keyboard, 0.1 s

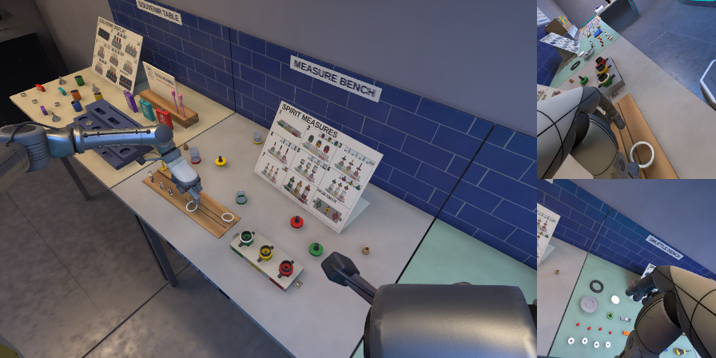R 182 391 116, 0 100 0, 86 0 50, 104, tips 9 -10 133, 25 112 135, 7 113 135, -11 113 131. L -270 827 713, 0 100 0, -77 0 63, 33, tips 14 -17 124, 16 -85 125, 7 -47 80, -11 -44 71. Base. Camera 892, 0 72 70, 100 -1 0

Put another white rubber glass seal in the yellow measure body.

L> f2
